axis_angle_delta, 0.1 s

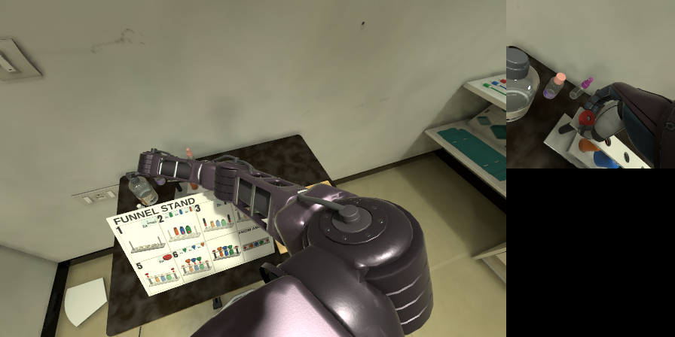R 643 -122 130, 0 0 -100, 83 -56 0, 29, tips 12 19 104, 20 60 105, 5 61 105, -8 33 53, -18 33 48. Base. Head -42 52. Camera 107 -51 742, 45 -41 -79, -68 -74 0

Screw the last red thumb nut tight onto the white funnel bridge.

position: -0.1 -0.1 -0.1; rotation: 0.00 0.00 1.00 28.0; gripper: 2.6; thumb: 0.1 0.1 0.0; index: -0.1 -0.4 0.0; middle: 0.0 -0.4 0.0; ring: 0.0 0.0 0.3; little: 0.0 0.0 0.3
base: 0.0 0.0 0.0
head: 0.1 0.0
